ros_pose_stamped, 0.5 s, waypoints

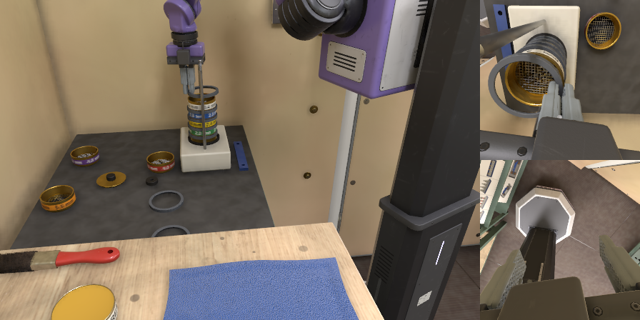R 291 -79 1126, 0 0 -100, 34 -94 0, 94. L 428 365 996, -1 0 -100, 52 85 -1, 6. Base. Camera -528 729 1339, 76 -42 -49, -48 -88 -1
right_pose: {position: {x: 0.2905, y: -0.0793, z: 1.1263}, orientation: {x: -0.985, y: -0.172, z: 0.000, w: 0.001}}
right_gripper: {position: 0.0940}
left_pose: {position: {x: 0.4281, y: 0.3649, z: 0.9963}, orientation: {x: -0.272, y: -0.962, z: 0.002, w: 0.004}}
left_gripper: {position: 0.0060}
base: {forward: 0.0000, left: 0.0000, turn_left: 0.000}

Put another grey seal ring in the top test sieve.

right_pose: {position: {x: 0.2903, y: -0.0800, z: 1.1263}, orientation: {x: -0.985, y: -0.172, z: 0.001, w: 0.001}}
left_pose: {position: {x: 0.4300, y: 0.3682, z: 0.9935}, orientation: {x: -0.272, y: -0.962, z: -0.009, w: -0.005}}
left_gripper: {position: 0.0059}
base: {forward: 0.0000, left: -0.0001, turn_left: -0.001}
